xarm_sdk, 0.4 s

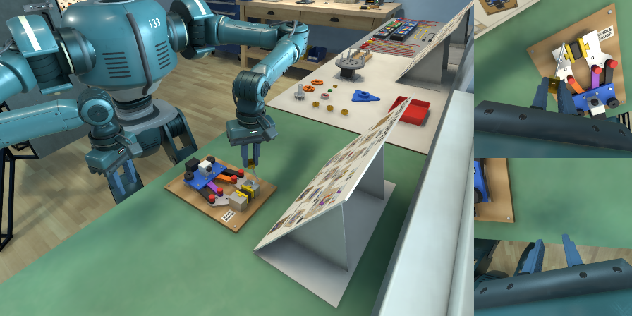R 318 -170 908, 0 0 -100, 53 -85 0, 33. L 446 120 909, 0 0 -100, -41 -91 0, 17. Base. Camera 873 -245 1352, -63 48 -61, 62 79 -2
right.set_servo_cartesian([318.4, -170.4, 907.6, -179.8, -0.1, 31.8])
right.set_gripper_position(257)
left.set_servo_cartesian([446.3, 120.0, 909.4, 180.0, 0.2, -24.0])
left.set_gripper_position(130)
base.move(0.0, 0.0, 0.0)

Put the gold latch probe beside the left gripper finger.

right.set_servo_cartesian([318.5, -170.5, 907.4, -179.8, -0.1, 31.8])
left.set_servo_cartesian([474.9, 102.2, 905.9, 179.7, -0.1, 12.0])
left.set_gripper_position(52)
base.move(0.0, -0.1, 0.0)
